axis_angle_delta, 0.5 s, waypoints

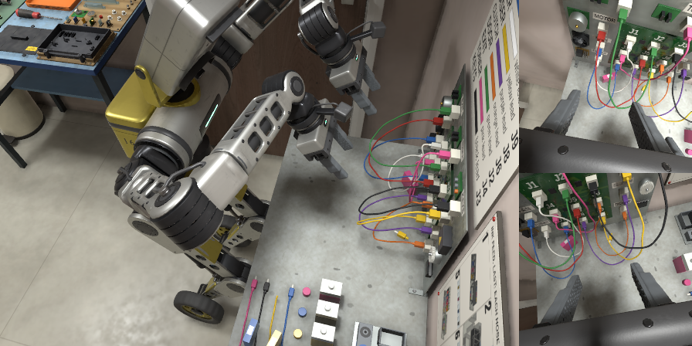R 432 -53 244, 58 4 -82, 7 -100 0, 66. L 458 99 280, 59 4 -81, 7 -100 0, 66. Base. Camera 491 -594 939, -25 54 -81, 94 32 -8

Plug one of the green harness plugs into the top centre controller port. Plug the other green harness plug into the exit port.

right position: -3.8 -4.3 0.0; rotation: -0.50 0.87 -0.01 0.7; gripper: 6.6
left position: -7.4 -0.5 -1.1; rotation: -0.20 0.98 0.06 0.9; gripper: 6.6
